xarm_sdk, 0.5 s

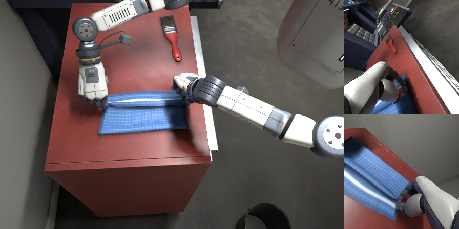R 472 -397 23, -1 1 -100, 65 76 0, 0, tips 16 40 123, 17 55 124, 6 45 63, -10 43 56, -22 42 51. L 297 -229 24, 16 -14 -98, 65 76 0, 0, tips 16 -40 123, 16 -55 124, 7 -45 63, -10 -43 56, -22 -42 51. Camera 684 1 721, -40 -28 -87, -66 75 6
right.set_servo_cartesian([471.5, -397.3, 23.1, 179.9, -1.0, 139.4])
right.set_gripper_position(0)
right.move_thumb(16.1, 40.5, 122.7)
right.move_index(17.3, 55.3, 124.0)
right.move_middle(6.1, 45.1, 62.5)
right.move_ring(-10.2, 42.9, 56.2)
right.move_little(-22.0, 41.6, 51.0)
left.set_servo_cartesian([297.2, -228.5, 24.2, -180.0, 12.1, 139.1])
left.set_gripper_position(0)
left.move_thumb(15.7, -40.0, 122.7)
left.move_index(16.4, -54.9, 123.5)
left.move_middle(6.8, -44.7, 63.2)
left.move_ring(-10.1, -43.4, 55.6)
left.move_little(-21.9, -41.8, 50.8)

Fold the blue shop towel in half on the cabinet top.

right.set_servo_cartesian([473.2, -398.8, 23.8, 179.9, -0.9, 139.4])
right.move_thumb(16.6, 49.1, 119.4)
right.move_index(18.4, 46.4, 120.7)
right.move_middle(6.1, 45.2, 62.6)
right.move_ring(-10.7, 42.5, 55.7)
right.move_little(-21.6, 41.6, 51.0)
left.set_servo_cartesian([294.7, -228.8, 24.9, -179.9, 12.1, 139.2])
left.move_thumb(15.9, -48.6, 119.6)
left.move_index(17.6, -46.6, 120.4)
left.move_middle(6.8, -44.7, 63.1)
left.move_ring(-10.2, -43.0, 55.7)
left.move_little(-21.4, -41.7, 51.1)
